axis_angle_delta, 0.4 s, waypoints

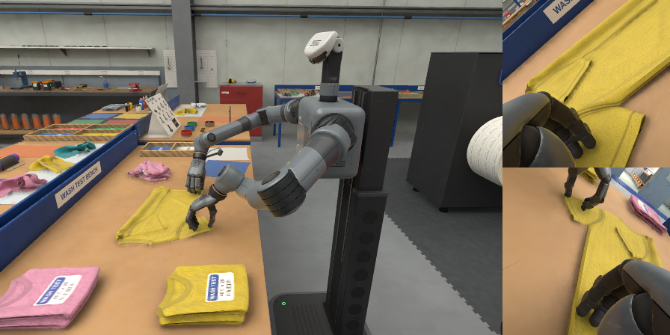R 546 -216 20, 0 1 -100, 28 96 1, 31, tips 17 23 124, 26 71 124, 6 71 125, -15 71 121. L 499 90 20, 0 0 -100, -100 8 0, 33, tips 17 -22 124, 26 -71 125, 6 -72 124, -15 -72 121. Base. Camera 375 1086 606, -5 -94 -35, -100 5 1

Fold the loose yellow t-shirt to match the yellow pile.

right position: 0.0 0.0 -0.4; rotation: -0.57 -0.44 -0.70 0.1; gripper: 3.2; thumb: 0.0 0.0 0.0; index: 0.0 0.0 0.0; middle: 0.0 0.0 0.0; ring: 0.0 0.0 0.0
left position: 0.1 0.1 -0.4; rotation: -0.59 -0.80 -0.05 0.1; gripper: 3.3; thumb: 0.0 0.1 0.0; index: 0.0 0.0 0.0; middle: 0.0 0.0 0.0; ring: 0.0 -0.1 0.0
base: 0.0 0.0 0.0
